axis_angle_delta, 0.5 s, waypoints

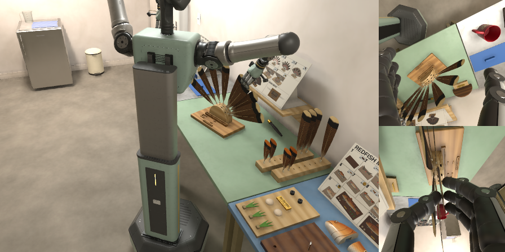R 349 -384 355, 16 40 -90, -85 53 8, 2, tips 0 -10 145, 23 10 146, 0 10 146, -23 11 146. L 479 199 563, 0 0 -100, 99 16 0, 126, tips 0 76 145, 23 -74 147, 0 -74 147, -23 -74 147. Base. Camera -1320 -554 1120, 80 25 -54, 31 -95 1

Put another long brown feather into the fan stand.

right position: 0.0 0.0 0.0; gripper: 2.0; thumb: 0.0 -1.0 0.0; index: 0.0 0.8 0.0; middle: 0.0 0.8 0.0; ring: 0.0 0.8 0.0
left position: 0.0 0.0 0.0
base: 0.0 0.0 0.0
